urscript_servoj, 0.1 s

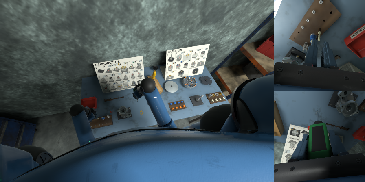R joints -21 -6 132 3 -108 -8, 399 -82 270, 27 15 -95, -50 86 -1, 46. L joints 16 -14 113 8 -97 -74, 352 261 119, 7 -12 -99, 86 51 0, 15. Torso joints 844. Base. Camera 93 -12 931, 45 -9 -89, -20 -98 0
servoj([-0.3680, -0.1053, 2.3091, 0.0466, -1.8894, -0.1391]) # right
rq_move(130) # right
servoj([0.2746, -0.2525, 1.9779, 0.1358, -1.6843, -1.2919]) # left
rq_move(215) # left
set_torso([0.844])
set_base([0.000, 0.000, 0.0000])

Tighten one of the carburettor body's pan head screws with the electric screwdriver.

servoj([-0.5416, -0.1174, 2.3405, 0.0183, -1.8999, -0.0485]) # right
rq_move(168) # right
servoj([0.2754, -0.2535, 1.9787, 0.1364, -1.6837, -1.2927]) # left
